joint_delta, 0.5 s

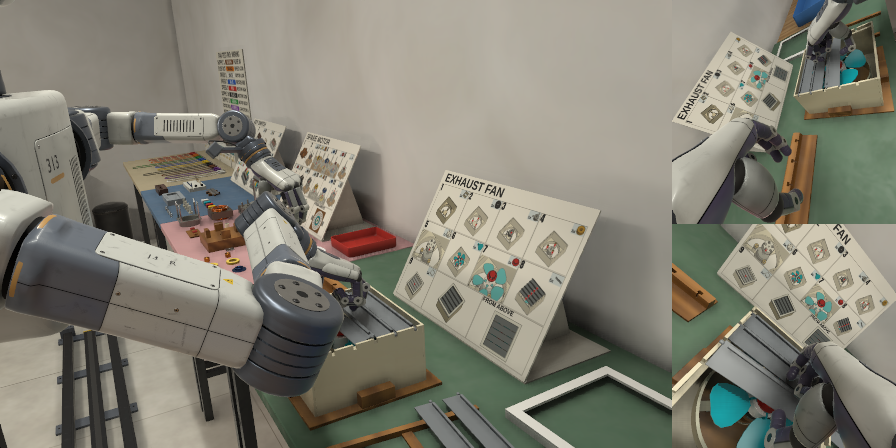R joints 62 4 -86 100 25 -90 74, 481 120 909, 5 -5 -100, 97 26 3, 24, tips 17 20 107, 16 74 108, 6 44 74, -10 40 65, -21 39 59. L joints 98 99 -104 114 105 -52 -32, 420 420 1000, 0 0 -100, -77 64 0, 42, tips 15 -19 124, 23 -76 125, 6 -75 125, -10 -40 66, -21 -39 59. Torso joints 731. Base. Camera 353 -762 1346, 14 95 -29, 98 -17 -8

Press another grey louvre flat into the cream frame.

R486515539536558472502501t500500500i500500500m500500500r500500502l500500500 L500500500500500500500501t500500500i500499500m500500500r500500500l500500500 B500500500
